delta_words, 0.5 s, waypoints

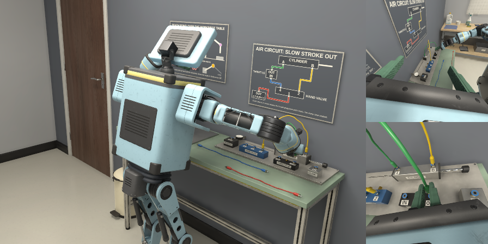R 612 706 1717, 46 54 71, 84 1 -55, 12. L 65 314 2085, 87 32 -38, -47 26 -85, 110. Base. Camera 812, 1 31 95, 100 -2 0

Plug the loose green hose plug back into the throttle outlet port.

R down 10 near 2 tipaway 0 close 12 L right 0 B500500500
